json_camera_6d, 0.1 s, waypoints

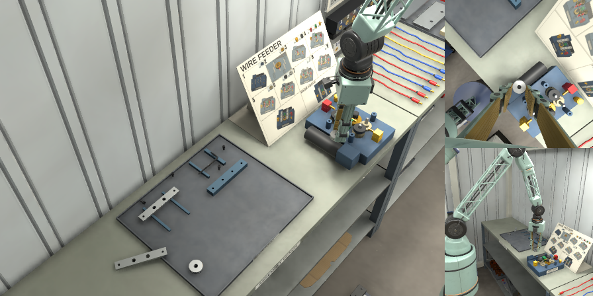R 369 -56 1609, 0 66 75, 4 -75 66, 38. Base. Camera 2099, -3 -65 -76
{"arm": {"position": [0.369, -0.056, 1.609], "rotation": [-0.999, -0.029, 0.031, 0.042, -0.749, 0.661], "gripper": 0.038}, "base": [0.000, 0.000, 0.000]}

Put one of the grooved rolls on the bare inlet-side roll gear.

{"arm": {"position": [0.439, -0.102, 1.632], "rotation": [-0.993, 0.100, -0.055, -0.112, -0.748, 0.655], "gripper": 0.028}, "base": [0.000, 0.000, 0.000]}
